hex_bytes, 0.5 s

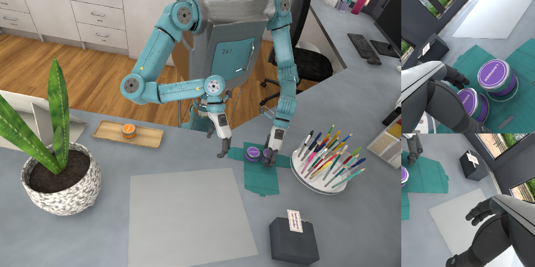R 137 648 540, -15 99 -1, 48 6 -88, 76, tips 15 1 124, 21 92 126, 4 92 125. L 379 748 588, 0 100 0, 17 0 99, 88, tips 15 5 124, 21 -99 126, 4 -98 126. Base. Camera 773, 9 74 67, 99 -12 0

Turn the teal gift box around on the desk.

8008008008008008003488008008008008008008008008007F27FA8588247EB7FF145800800800800800800800800800800800800
